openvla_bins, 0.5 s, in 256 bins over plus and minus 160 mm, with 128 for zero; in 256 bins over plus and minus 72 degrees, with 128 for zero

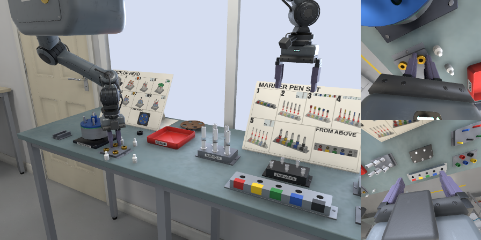R 354 -105 854, 2 95 32, 79 18 -59, 94. L -282 101 1198, 2 95 32, 91 -15 38, 22. Base. Camera 496, -2 -95 -32

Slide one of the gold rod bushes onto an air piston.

128 128 128 128 128 128 255 105 65 120 128 128 128 0 128 128 128
